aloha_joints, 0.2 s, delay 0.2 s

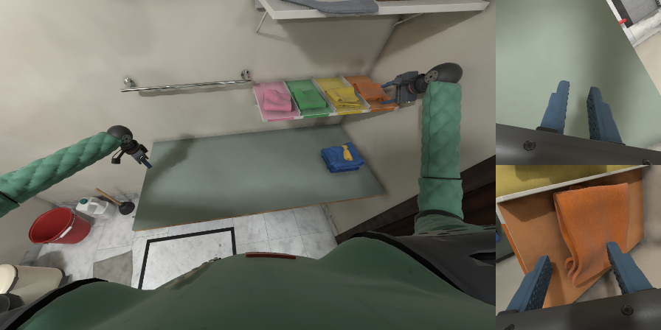R joints 11 46 24 101 52 -81 81, 738 -742 1168, 70 1 -71, 71 0 70, 62. L joints 46 62 -65 101 71 -77 -14, 705 430 901, 0 -6 -100, 77 64 -4, 22. Torso joints 855. Base. Head -9 54. Camera 134 -12 1603, 57 -9 -82, -15 -99 0
[0.809, 1.085, -1.141, 1.763, 1.234, -1.345, -0.248, 0.20, 0.192, 0.802, 0.423, 1.759, 0.905, -1.421, 1.421, 0.57, 0.855, 0.000, 0.000, 0.000, -0.151, 0.949]

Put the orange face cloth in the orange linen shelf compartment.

[0.809, 1.084, -1.142, 1.761, 1.234, -1.345, -0.249, 0.20, 0.081, 0.776, 0.534, 1.890, 0.923, -1.460, 1.442, 0.57, 0.855, 0.000, 0.000, 0.000, -0.152, 0.947]
